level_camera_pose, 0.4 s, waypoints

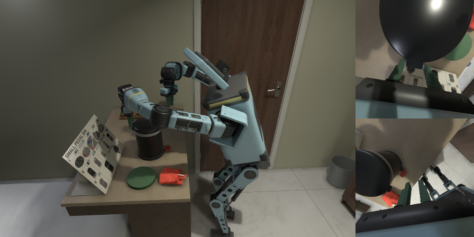R -76 587 1216, 0 100 0, 66 0 75, 20. L -315 645 1100, -1 100 0, 6 0 -100, 50. Base. Camera 1773, -2 50 87, 100 5 0
R481647554500600500566500575020 L421661525499600500506500400050 B500500500

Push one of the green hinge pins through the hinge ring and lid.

L421643525499600500506500400050
